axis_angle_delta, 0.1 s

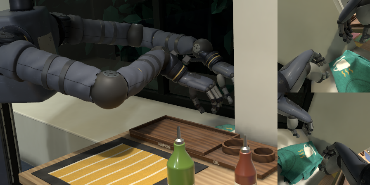R 613 11 198, 19 8 -98, 98 -11 18, 26, tips 15 26 124, 21 67 125, 4 68 125, -13 68 122, -28 70 109. L 698 133 188, 23 -23 -95, -68 65 -33, 28, tips 15 -25 124, 21 -68 125, 4 -68 125, -12 -69 122, -27 -71 110. Base. Camera 645 -1367 652, -17 95 -27, 98 16 -7

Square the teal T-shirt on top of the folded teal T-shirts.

right position: -2.3 0.6 0.7; rotation: -0.73 -0.42 0.53 0.9; gripper: 2.6; thumb: 0.0 0.0 0.0; index: 0.0 0.0 0.0; middle: 0.0 0.1 0.0; ring: 0.0 -0.1 0.0; little: 0.0 0.0 0.0
left position: -2.2 1.7 0.5; rotation: 0.51 0.76 0.41 1.2; gripper: 2.8; thumb: 0.0 0.0 0.0; index: 0.0 0.0 0.0; middle: 0.0 0.0 0.0; ring: 0.0 0.0 0.0; little: 0.0 0.0 0.0
base: 0.0 0.0 0.0
